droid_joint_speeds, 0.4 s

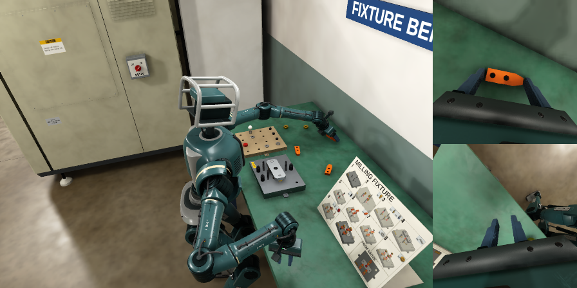R joints 123 107 -118 129 85 -99 -47, 271 -429 66, -1 0 -100, -95 32 1, 27. L joints 80 38 -89 51 61 -54 48, 708 404 17, 54 24 -81, 41 -91 0, 84. Torso joints 363. Base. Camera 125 -1096 1085, -6 82 -57, 99 -1 -11

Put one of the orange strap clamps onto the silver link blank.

[0.00, 0.00, 0.00, 0.00, 0.00, 0.00, 0.00, 0.76, 0.00, 0.00, 0.00, 0.00, 0.00, 0.00, 0.00, 0.40, 0.000, 0.000, 0.000, 0.000]
